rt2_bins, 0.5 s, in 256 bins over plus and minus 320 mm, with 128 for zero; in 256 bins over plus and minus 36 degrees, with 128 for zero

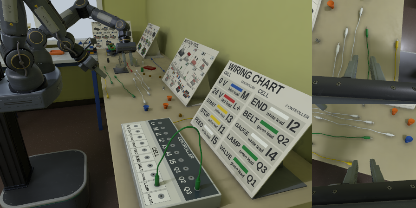R 401 -173 930, 61 20 -77, 33 -94 2, 26. L 556 -7 930, 3 -53 -85, -100 -8 1, 26. Base. Camera 379 -1270 1267, 23 88 -42, 97 -26 0

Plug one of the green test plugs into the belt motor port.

0 136 131 122 88 156 157 196 119 163 126 169 131 134 196 128 128 128
